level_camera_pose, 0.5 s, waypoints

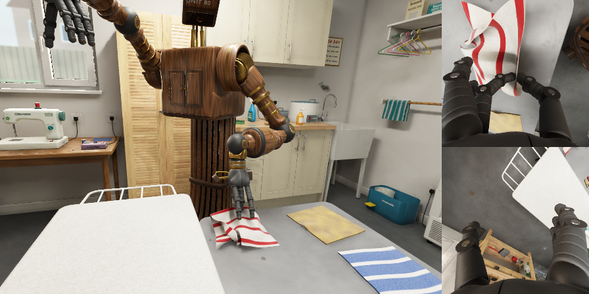R -404 -114 628, 0 100 0, 88 0 -47, 126, tips 0 -75 145, 23 74 147, 0 74 147, -23 74 147. L 77 414 742, 5 97 -22, -22 23 95, 0, tips 0 10 143, 23 -78 145, 0 -6 144, -23 -78 145. Camera 1220, 1 24 97, 100 -3 0
R399471407500600500588500453126t500500500i500500500m500500500r500500500 L519604435505597478478523595000t500500500i500500500m500500500r500500500

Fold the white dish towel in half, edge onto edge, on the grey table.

L517613447506598479476521595000t500473483m500538471
